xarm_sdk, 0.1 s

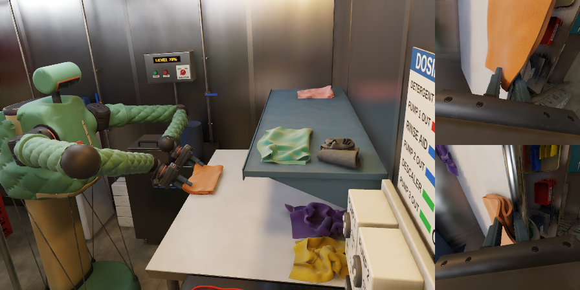R 691 -9 924, 81 12 -57, -56 -8 -82, 22. L 670 214 925, 82 2 -57, -57 -1 -82, 22. Base. Camera 1306 -1340 1646, -30 89 -34, 95 30 -8
right.set_servo_cartesian([691.0, -8.9, 924.4, -124.5, 0.1, -81.5])
right.set_gripper_position(172)
left.set_servo_cartesian([669.7, 213.7, 924.9, -124.7, -0.1, -88.8])
left.set_gripper_position(169)
base.move(0.0, 0.0, 0.0)

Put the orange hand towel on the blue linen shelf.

right.set_servo_cartesian([688.2, -10.6, 920.3, -124.0, 0.1, -81.5])
right.set_gripper_position(126)
left.set_servo_cartesian([666.7, 213.0, 920.9, -124.1, -0.3, -88.9])
left.set_gripper_position(126)
base.move(0.1, 0.1, 0.0)
